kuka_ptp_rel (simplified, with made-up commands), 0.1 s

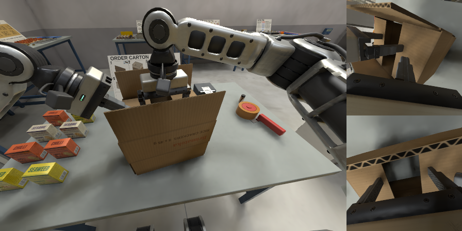R joints 98 19 -80 99 99 -101 72, 397 -27 218, 1 0 -100, -16 99 0, 110. L joints 59 47 -39 120 98 -79 74, 394 81 240, 11 -71 -70, -11 69 -72, 0. Torso joints 332. Base. Head -8 42. Camera 123 -11 452, 74 -10 -67, -14 -99 0

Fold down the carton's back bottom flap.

R: GRIP(109.8)
L: PTP_REL {A1 4.62, A2 -2.24, A3 -0.68, A4 -6.05, A5 1.87, A6 -5.31, A7 -3.82}
